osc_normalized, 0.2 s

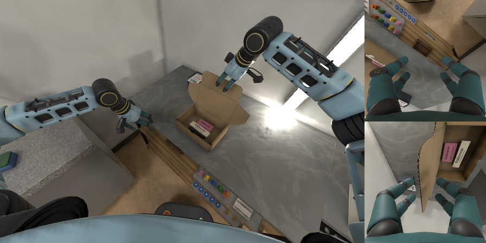R 604 -117 287, 38 15 -91, -79 56 -24, 41, tips 19 -29 131, 19 29 131, -19 29 131, -19 -29 131. L 442 231 146, 17 -21 -96, 3 98 -20, 64, tips 19 40 131, 19 -41 131, -19 -40 131, -19 40 131. Base. Head 7 53. Camera 128 10 619, 60 7 -80, 12 -99 0

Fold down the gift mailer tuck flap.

[0.001, -0.001, -0.008, 0.000, 0.000, 0.000, 0.26, 0.000, 0.000, 0.000, 0.000, 0.000, 0.000, 0.000, 0.000, 0.000, 0.000, 0.000, 0.000, -0.001, -0.002, 0.001, 0.000, 0.000, 0.000, -0.15, 0.000, 0.000, 0.000, 0.000, 0.000, 0.000, 0.000, 0.000, 0.000, 0.000, 0.000, 0.000, 0.000, 0.000, 0.000, 0.000, 0.000]
